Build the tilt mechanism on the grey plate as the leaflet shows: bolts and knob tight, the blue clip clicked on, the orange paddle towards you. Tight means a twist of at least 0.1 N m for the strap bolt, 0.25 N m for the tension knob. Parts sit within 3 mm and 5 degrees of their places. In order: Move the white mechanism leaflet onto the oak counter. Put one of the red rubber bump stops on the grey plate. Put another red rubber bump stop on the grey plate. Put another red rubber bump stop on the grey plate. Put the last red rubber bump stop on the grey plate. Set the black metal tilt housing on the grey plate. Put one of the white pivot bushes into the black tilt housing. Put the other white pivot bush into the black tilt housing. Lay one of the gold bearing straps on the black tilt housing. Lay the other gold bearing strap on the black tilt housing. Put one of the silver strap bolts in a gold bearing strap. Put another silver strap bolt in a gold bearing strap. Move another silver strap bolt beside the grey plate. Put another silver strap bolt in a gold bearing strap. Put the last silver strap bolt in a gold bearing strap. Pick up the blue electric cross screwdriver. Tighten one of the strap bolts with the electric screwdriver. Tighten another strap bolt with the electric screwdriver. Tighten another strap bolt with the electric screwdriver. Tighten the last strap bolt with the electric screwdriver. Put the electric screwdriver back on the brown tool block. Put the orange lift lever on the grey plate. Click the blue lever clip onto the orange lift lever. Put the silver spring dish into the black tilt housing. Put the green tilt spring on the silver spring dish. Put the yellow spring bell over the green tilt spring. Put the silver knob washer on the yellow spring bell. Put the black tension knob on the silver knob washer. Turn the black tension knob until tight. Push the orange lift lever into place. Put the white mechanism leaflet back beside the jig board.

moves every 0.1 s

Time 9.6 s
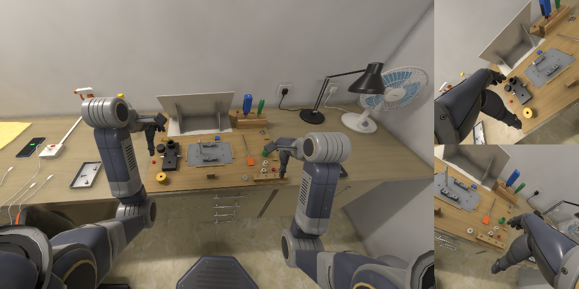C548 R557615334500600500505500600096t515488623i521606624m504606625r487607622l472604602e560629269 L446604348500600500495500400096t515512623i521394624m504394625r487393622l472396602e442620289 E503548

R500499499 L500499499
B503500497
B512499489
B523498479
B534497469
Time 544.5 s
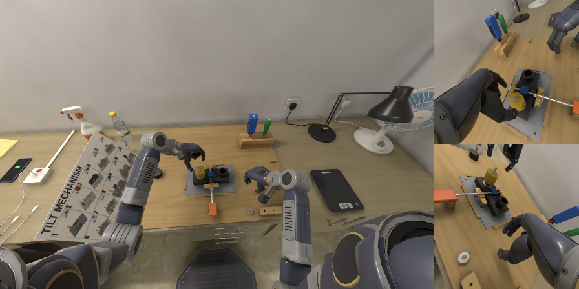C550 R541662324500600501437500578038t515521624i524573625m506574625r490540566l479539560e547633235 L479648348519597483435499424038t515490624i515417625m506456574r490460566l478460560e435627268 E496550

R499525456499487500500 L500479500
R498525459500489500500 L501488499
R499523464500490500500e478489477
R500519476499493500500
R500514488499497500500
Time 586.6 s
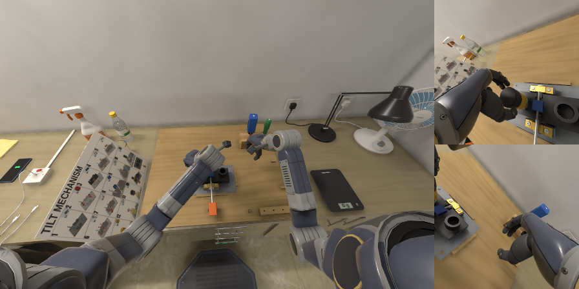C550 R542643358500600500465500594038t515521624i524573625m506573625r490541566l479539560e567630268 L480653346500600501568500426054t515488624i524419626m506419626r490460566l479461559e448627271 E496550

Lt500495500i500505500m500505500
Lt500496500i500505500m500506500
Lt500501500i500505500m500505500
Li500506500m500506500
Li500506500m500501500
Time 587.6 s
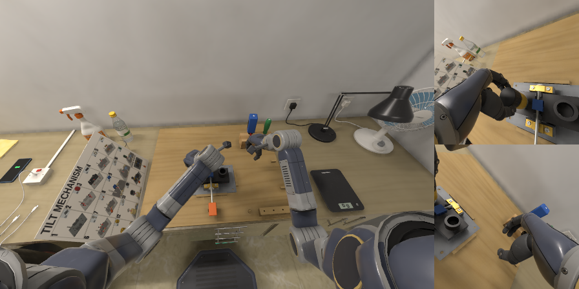C550 R542643357500600500465500594038t515521624i524573625m506573625r490541566l479539560e567630268 L480653346500600500563500422039t515482624i523428625m506428625r490460563l479460556e447627270 E496550

L499500499500542500500t502480496i499512497m500511497r500500497l500500498
L499500498500551500500t502477495i499513497m501512497l500500498
L500500498500553500500t500474493i499515496m500513496r500500497l500500498
L500500498500554500500t500471492i498516496m500514495l500499498
L500500498500554500500r500499497l500499498
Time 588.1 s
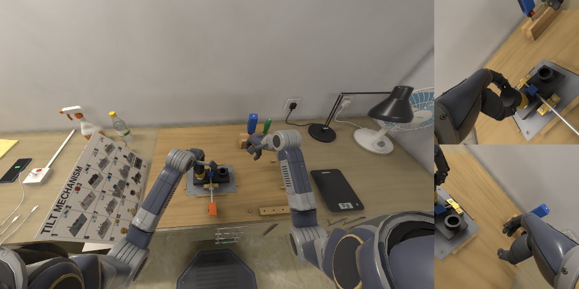C550 R542643357500600500465500594038t515521624i524573625m506573625r490541566l479539560e567630268 L480653346499600500472500404038t516481624i524428625m506429625r491460559l479460553e440631257 E496550

L500500498500553499500l500499498e482494511
L499500498500553499500
L499500498500553499500r499499499l500499499
L499500499499554500500
L499500499499554500500
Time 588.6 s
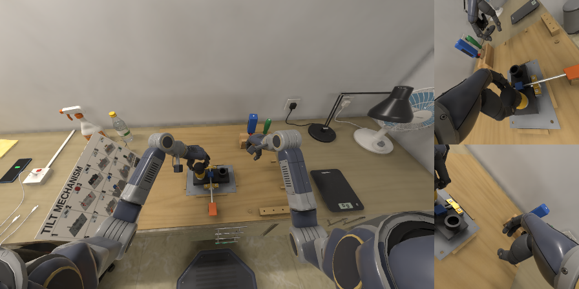C550 R542643358500600500465500594038t515521624i524573625m506573625r490541566l479539560e567630268 L480653346500600500404500471038t515481624i524428625m506429625r490459557l478458551e430625270 E496550

L499500498499554500500r500499499
L498500498499553500500
L498500499499553500500
L498500499500554500500
L498500499500554500500
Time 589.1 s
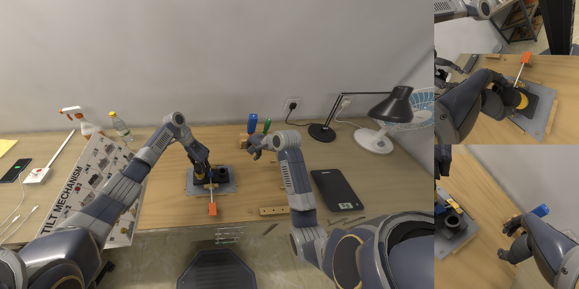C550 R542643357500600500465500594038t515521624i524573625m506573625r490541566l479539560e567630268 L480653346501600501424500565038t515481624i524428625m506428625r490458556l478458551e432607295 E496550

L498500499499553501500
L498499499499549501500
L498499499500531501500
hold
L497499499500502500500
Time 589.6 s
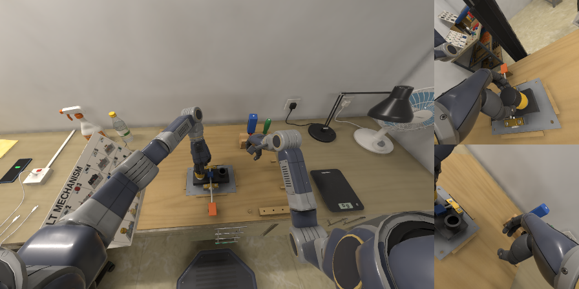C550 R542643357499600500465500594038t515521624i524573625m506573625r490541566l479539560e567630268 L480653346501600500471501596038t514481624i524428625m506428625r490458556l478458551e445594305 E496550

hold
L498499500500500501500
hold
hold
L499499499500500500500
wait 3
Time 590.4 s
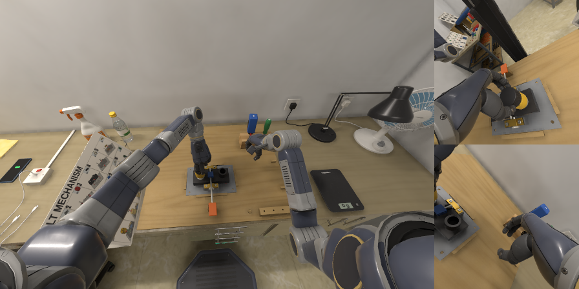C550 R542643357500600500465500594038t515521624i524573625m506573625r490541566l479539560e567630268 L481653346501600499472501596038t514481624i524428625m506428625r490458556l478458551e446594305 E496550

L498500499500498501500t502477494i498514496m500513496r500499500
L498500499501494501500t501490499i499506499m500505499
L498500499501485501500t500501500i500499500m500499500r500501500
L498500500500475500500t500502500i500498500m500498500r500501500
L498501500500461500500t501502500i500497500m500497500
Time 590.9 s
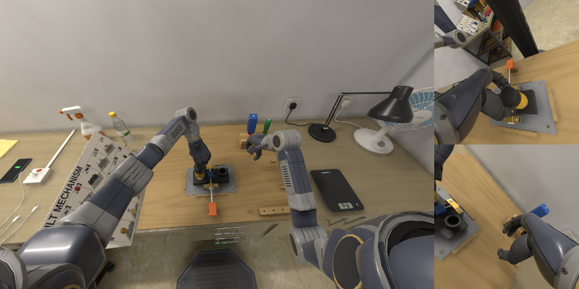C550 R542643357499600500465500594038t515521624i524573625m506573625r490541566l479539560e567630268 L480654346500600500446500584043t513483624i524425626m506425626r490458556l478458551e441598303 E496550

L499501499500450500500t501503500i500497500m500497500
L499500498500445500500t501507500i499492500m500492500r500500503l500502502
L499499499500445500500t501505500i499493500m500492500r500501504l500501503e479537457
L500499499500445500500i500496500m500495500r500501507l501502506
L501499498500445500500m500499500
